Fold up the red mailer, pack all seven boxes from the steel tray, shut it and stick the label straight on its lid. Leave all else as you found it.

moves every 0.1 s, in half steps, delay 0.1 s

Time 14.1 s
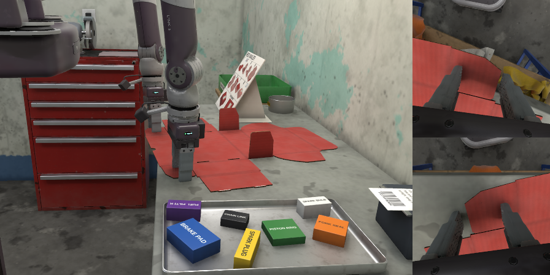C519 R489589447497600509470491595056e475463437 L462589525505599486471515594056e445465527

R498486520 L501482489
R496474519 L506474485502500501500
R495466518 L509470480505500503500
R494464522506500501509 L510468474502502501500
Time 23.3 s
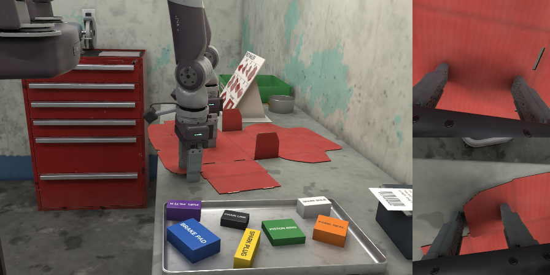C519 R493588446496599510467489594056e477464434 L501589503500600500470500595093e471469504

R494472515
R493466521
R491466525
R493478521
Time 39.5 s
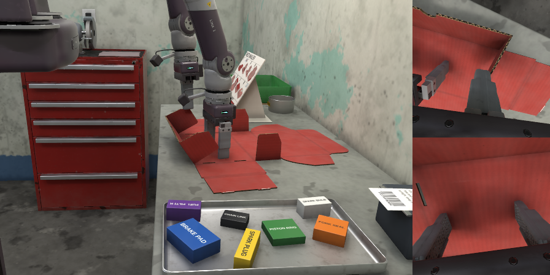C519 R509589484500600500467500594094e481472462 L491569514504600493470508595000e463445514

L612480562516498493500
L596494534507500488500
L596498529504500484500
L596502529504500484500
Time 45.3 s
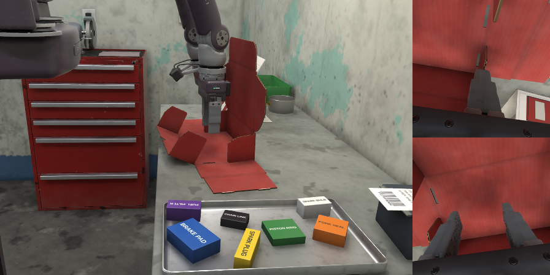C519 R504572485501600501476499597052e475458461 L506573524521598505476500597000e465453517

R461450434499502502460
R459462431499500502478
R456476427
R461490432497500501500
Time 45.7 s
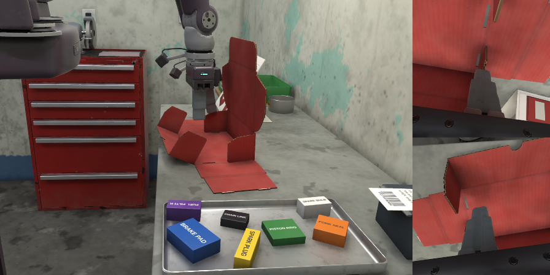C519 R496563470501600501476499597000e471444452 L506573524521598505476500597000e465453517

R468502443
R482514467 L497506498
R494520490
R501520498
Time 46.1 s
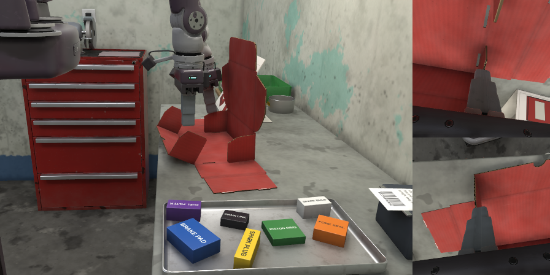C519 R491564460500600501476500597000e470441447 L506573524521598505476500597000e465453517

R506516501
R519508504
R534502508
R551510511
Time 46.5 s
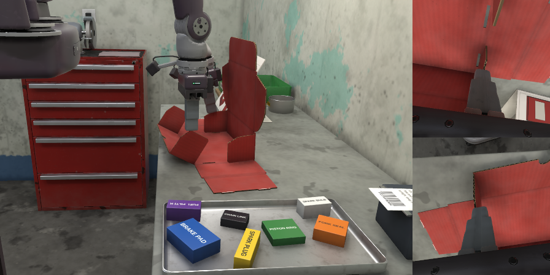C519 R494567461500600500476500597000e472444448 L506573524521598505476500597000e465453517

R562520512
R558526512
R550530510
R542530508
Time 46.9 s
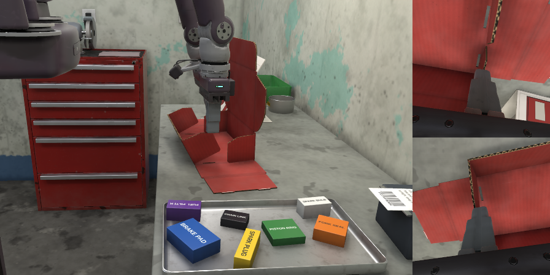C519 R507570464500600500476500597000e478449448 L506573524520598505476500597000e465453517

R535528506 L496504500
R520520505 L486492497499500511500
L473480491496500523540
L468484491494500527540
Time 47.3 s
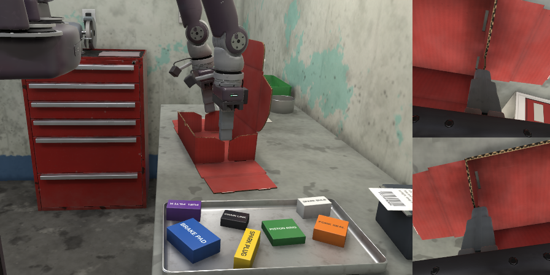C519 R514574466500600500476500597000e482456449 L504572524515599504476500597000e465452517

L472500496492500526534
L486530501496500516500
L497556501499500506496
L500566500
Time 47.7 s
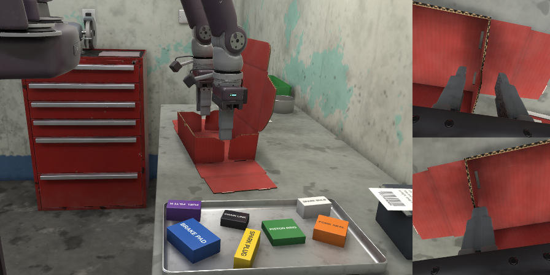C519 R514574466500600500476500597000e482456449 L499575523500600500476500597043e466455518

L498564499501500498484
L498550496
L500532496501500498492
L500518496
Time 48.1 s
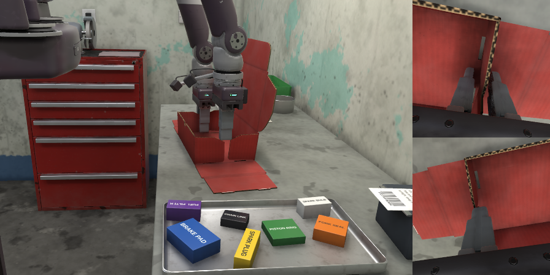C519 R514574466500600500476500597000e482456449 L499588523500600500476500597016e470466518

L499510497500500500484
L500506496
hold
L499506497
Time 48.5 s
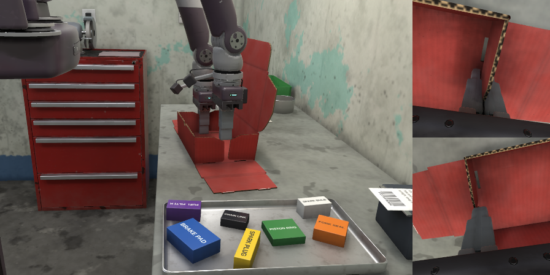C519 R514574466501600500476500597000e482456449 L500589522500600500476500597006e470468517

hold
L498506499
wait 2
R502474492
R508450482
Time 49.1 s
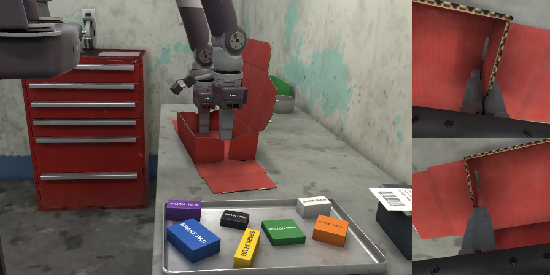C519 R514573466500600500476500597000e482456449 L500589522500600500476500597006e470468517

R516454456506500501500
R519474430511500504500 L498506499500500500500
R522494416516500504500
R520508412520500505500
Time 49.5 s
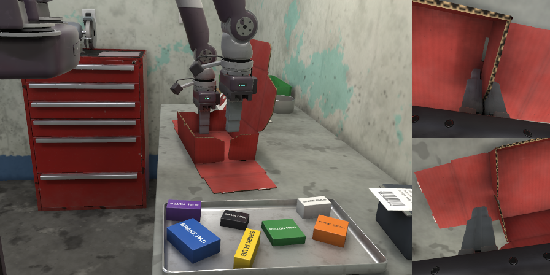C519 R518565455499600507476493597000e483449440 L500589522500600500476500597006e470468517

R518514411524500507500
R518516411524498507500 L497506501498500499500
R517522413523498504500 L496504500492500498500
R517524418523500504500 L496504500486500497500
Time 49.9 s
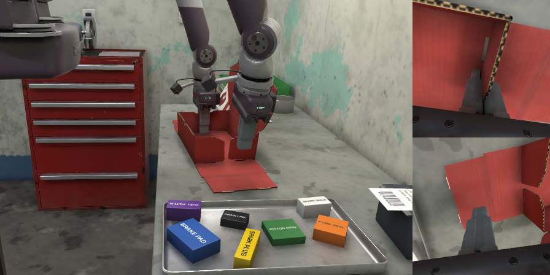C519 R523569435493597525476474594000e488454421 L500589522500600499476501597006e470468517

R514520432523500504500 L496504502481500496500
R509514452523500504500 L496502502478500494500
R504506477512500502500 L495502504480500495500
R499500495 L495502504481500496500
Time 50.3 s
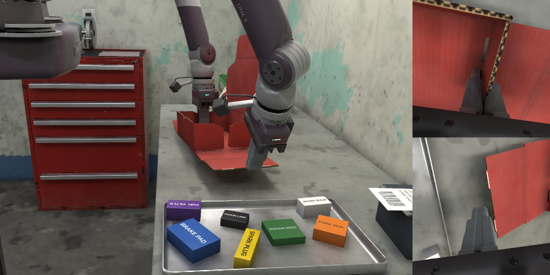C519 R527573422490591541478457588000e491464405 L500589521504599485477515596006e469468523

L497502505484500496500
R496498502500500500500 L497502505488500498500
L496502502494500499500
L497502501
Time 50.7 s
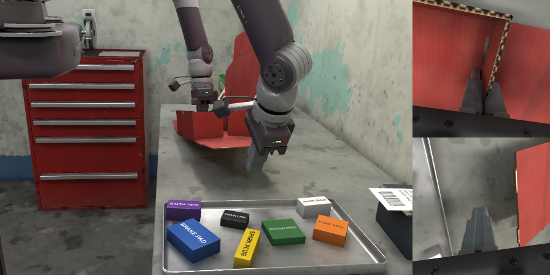C519 R526573421490590542477457587000e491465404 L500589522506597476477525594006e468469528

hold
hold
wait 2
R498498503
hold
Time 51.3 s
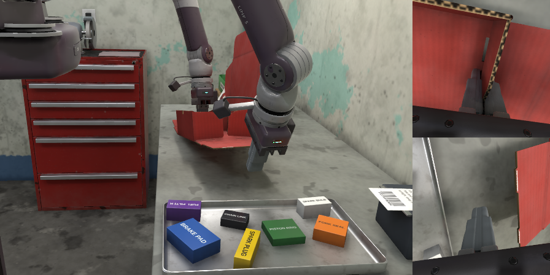C519 R527573421490590541477457588000e491465404 L500589522506597476477525594006e468469528

R496496502
hold
hold
hold
R492504530
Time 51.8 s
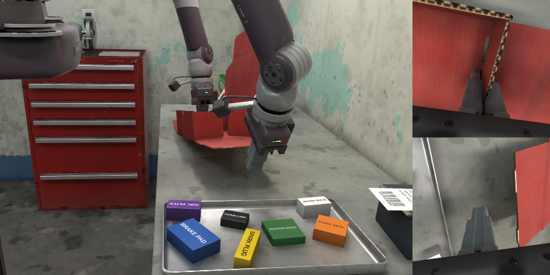C519 R526573422490590541477457588000e491464404 L500589522506597476477525594006e468469528

R485510558503500502500
R481508570506500501500
R483504566509500500500 L497502501502498501500
R486504557511500501500 L497504501512498502500
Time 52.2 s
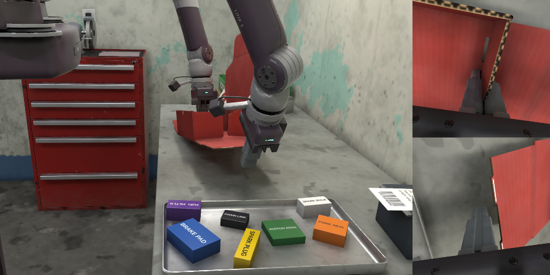C519 R524575432489589543478455587000e492465409 L500589522506597476477525594006e468469528

R488506546508500502515 L497504498520500505500
R489504535506500501500 L498506496525500505500
R491498527506500501528 L499506497522500506500
R491482527506500501500 L500506496516500504500
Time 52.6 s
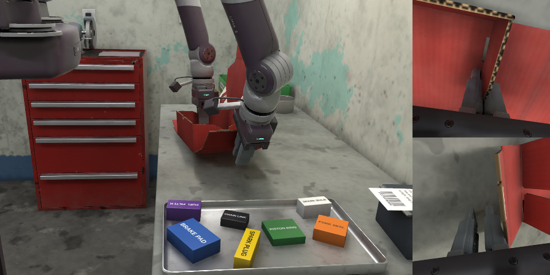C519 R521576442487587549479450584015e492467414 L499589522502600491476509597006e469468522

R491466532504500500510 L499508497511500501500
R489458540
R489456547 L499510502
R487464550
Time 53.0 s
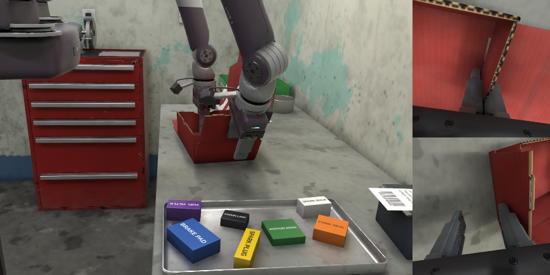C519 R519570448487585551479447582050e490462418 L500589521500600499476501597006e470468518

R488476553
R488494553500500500500
R489510547498500499504
R490520538497500498500
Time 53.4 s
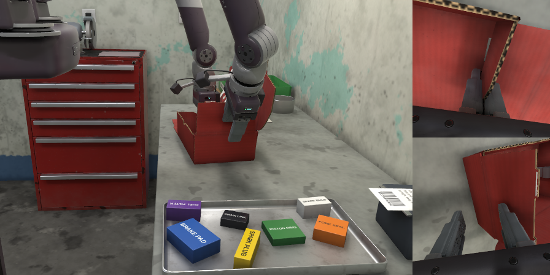C519 R517566459487585551479448583050e488457425 L500589521500600500476500597006e470468517

R492524530496498500504
R493522524494498499500
R494520519492500498503
R494512519
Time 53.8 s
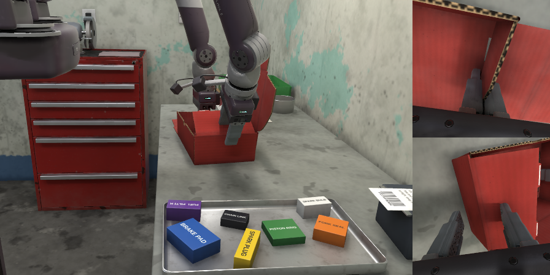C519 R515570466488587548478451584055e488460430 L500589521500600500476500597006e470468517

R493506521496500500500
R494508515483498497500
R497510505472498493494
R499510502466500492500
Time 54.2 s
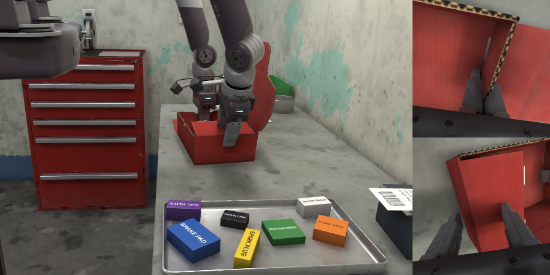C519 R514572469489590541477457588058e487460435 L500589521500600501476500597006e470468517

R501512498464500491495
R502518497464500491500 L497510501
R503524495466500492500
R503532495473500491500
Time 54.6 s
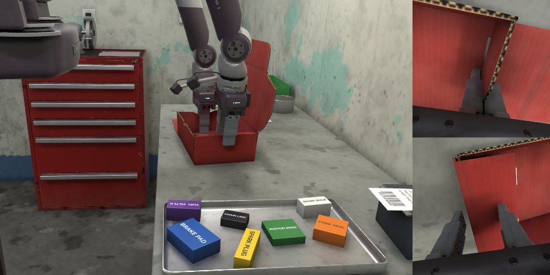C519 R514575469495598517475483595049e485458445 L500589522500600500476500597006e470468517

R501538494481500494495
R500542496488500498500
R500540496494500499500
R499526495497500498500
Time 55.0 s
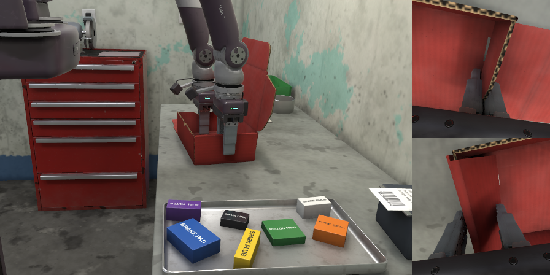C519 R515583468499600502475498597044e486464451 L500589522500600500476500597006e470468517

R498510496498500499497
R500500496503500499507
R501498494506500501481
R502498492
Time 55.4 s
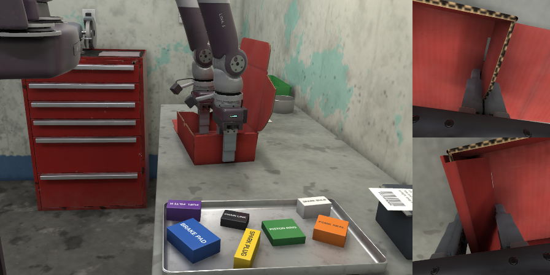C519 R514586467500600501475499597041e486467451 L500589522501600500476500597006e470468517

R500498491
R499496493500500500497
R500498496500500500490
R500498496500500500490
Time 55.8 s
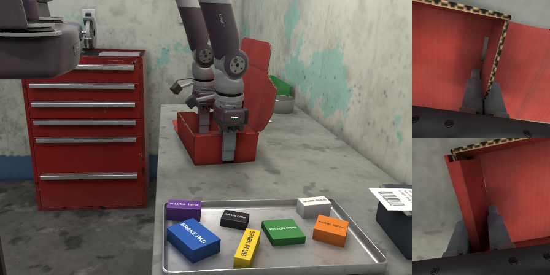C519 R515586467499600504475496597022e487466449 L500589522501600500476500597006e470468517

R501498498498500499491
R500498500498500499492
R499498502500500500493
R499498502500500500493
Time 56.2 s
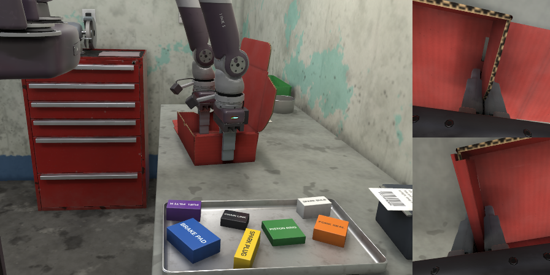C519 R515586466499600503475497597014e487466449 L500589522501600500476500597006e470468517

R500498500494500499493 L497508501
R499498497483500497500 L497502501
R500498496473498494500 L497500501
R499500493466500492500
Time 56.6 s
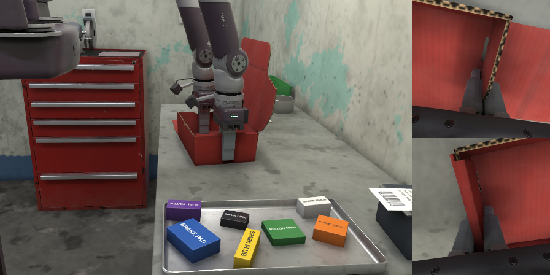C519 R515586466501600498475502597013e486466451 L500589522501600500476500597006e470468517

R499502490458500490493
R499504490455500490492
R499504490461500492490 L498500499502500501500
R498504495472500496490
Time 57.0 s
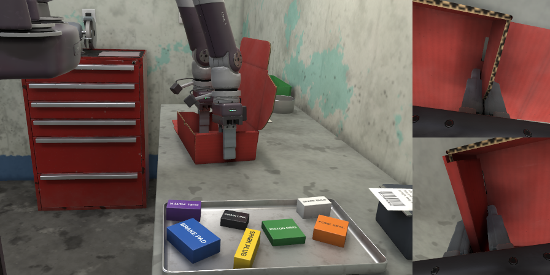C519 R516585464506598479476522595023e483468457 L500589522501600500476501597006e470468518

R498504496479500497490
R496506495481500496490
R496506495483500497490
hold
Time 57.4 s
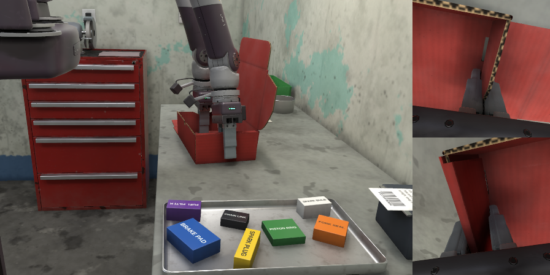C519 R516585464508596475476527593025e483469459 L500589522501600500476501597006e470468518

hold
R494504499496502502500
R492504502513502505500 L498500499502500501524
R493502505521500507490
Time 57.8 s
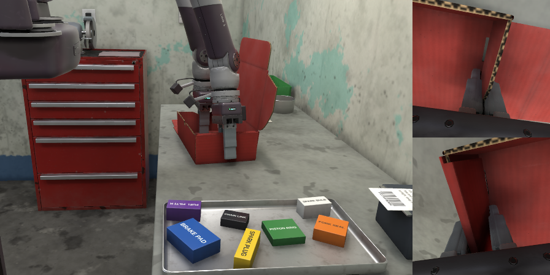C519 R516585464507597477476524594024e483469458 L500589522500600500476500597006e470468518

R494502503523500508490 L498496499
R496500502519500506491 L497468501
R497496501514500503492 L498438503
R497496501506500501493 L497414505498500499500
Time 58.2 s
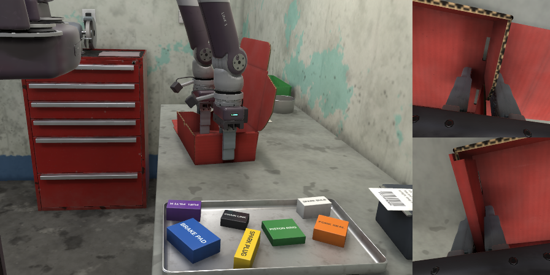C519 R515586466501600497475503597014e486466452 L500586522500600500476500597030e470466517

R498496499500502500493 L496406511494500499500
R498496499498502499493 L491422536488500498500
R498498499500500500500 L486450561481500496470
L481480581479500497500
